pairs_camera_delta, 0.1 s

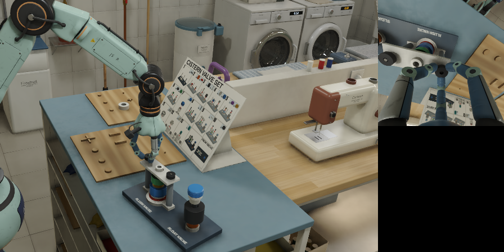R -123 91 1380, -7 87 48, -41 -46 78, 21, tips 0 -17 146, 16 10 146, -17 10 146. Base. Camera 902, 6 -87 -48

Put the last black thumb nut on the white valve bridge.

position x=+0 y=+1 z=+0 rotation rx=-0.6 ry=+8.8 rz=+4.8 grip=-15 thumb thumb_x=-1 thumb_y=+10 thumb_z=-4 index index_x=-12 index_y=-4 index_z=-6 middle middle_x=+14 middle_y=-11 middle_z=-8 | base forward=+0 left=+0 turn_left=+0.0
